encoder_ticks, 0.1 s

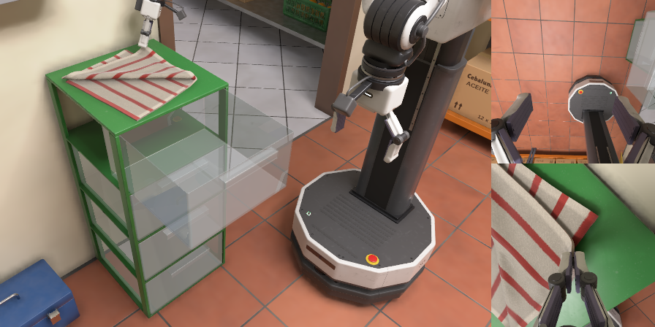R joints 126 56 82 -41 -18 29, 554 -629 931, 38 -3 -93, -66 -71 -25, 2. L joints 127 0 67 0 -60 0, 680 247 1112, 0 0 -100, 0 -100 0, 96. Torso joints 752. Camera 1257 534 1580, -54 -53 -65, -72 69 4
3478,2688,2983,1581,1840,2373,2,3488,2049,2808,2047,1369,2048,96,752

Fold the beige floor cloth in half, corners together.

3513,2672,2991,1552,1798,2405,0,3488,2050,2807,2047,1369,2047,96,752
